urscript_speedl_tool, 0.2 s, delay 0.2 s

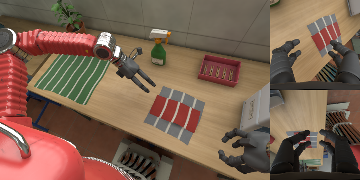R 216 537 44, -27 95 14, -47 0 -88, 25, tips 18 -21 146, 18 20 146, -18 20 147, -18 -20 147. L -48 559 329, 49 85 -16, 47 -42 -78, 84, tips 19 50 147, 18 -50 147, -18 -50 147, -18 50 147. Camera 687, -14 88 46, 99 16 0

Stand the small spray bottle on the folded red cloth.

speedl(in_tool([0.000, 0.000, 0.000, 0.00, 0.00, 0.00]), a=5) # right
rq_move(204) # right
set_thumb([0.000, 0.000, 0.000]) # right
set_index([0.000, 0.000, 0.000]) # right
set_middle([0.000, 0.000, 0.000]) # right
set_ring([0.000, 0.000, 0.000]) # right
speedl(in_tool([0.078, -0.075, -0.042, -0.19, 0.01, -0.94]), a=5) # left
rq_move(84) # left
set_thumb([0.000, 0.000, 0.000]) # left
set_index([0.000, 0.000, 0.000]) # left
set_middle([0.000, 0.000, 0.000]) # left
set_ring([0.000, 0.000, 0.000]) # left
